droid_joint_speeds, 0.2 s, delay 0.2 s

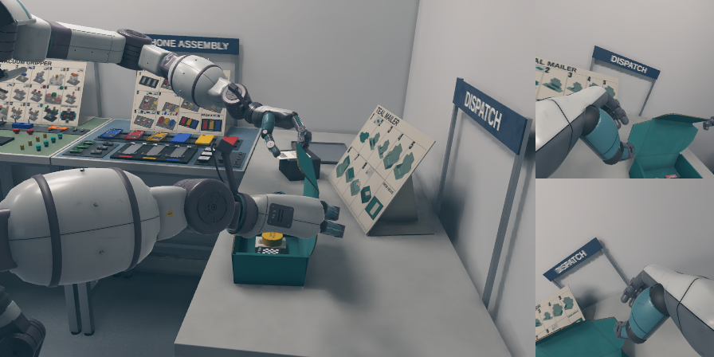R joints 76 59 -68 99 54 -18 93, 832 -210 1068, 29 84 -45, 95 -33 0, 42, tips 22 27 153, 30 89 155, 5 89 154. L joints 90 64 -89 98 128 -6 7, 795 230 1059, 19 -81 -56, -97 -6 -23, 40, tips 21 -28 153, 30 -88 154, 6 -89 154. Torso joints 515. Base. Camera 762 -1023 1447, -1 93 -36, 100 3 4

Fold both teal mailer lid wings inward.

[0.00, 0.00, 0.00, 0.00, 0.00, 0.00, 0.00, 0.65, 0.000, 0.000, 0.000, 0.000, 0.000, 0.000, 0.000, 0.000, 0.000, 0.78, -0.16, -1.04, 0.08, 0.44, 0.49, 0.32, 0.67, 0.000, 0.000, 0.000, 0.000, 0.000, 0.000, 0.000, 0.000, 0.000, 0.000, 0.000, 0.000, 0.00]
